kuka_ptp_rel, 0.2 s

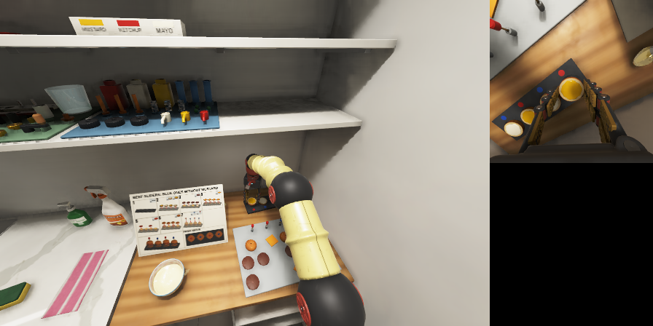R joints -9 36 20 62 0 62 30, 751 120 60, 0 0 -100, 36 93 0, 54. Torso joints 198. Base. Camera 69 190 807, 82 -3 -57, -4 -100 0

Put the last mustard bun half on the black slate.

PTP_REL {A1 0.02, A2 0.14, A3 -0.04, A4 -0.13, A5 0.00, A6 0.04, A7 -0.02}
GRIP(51.5)
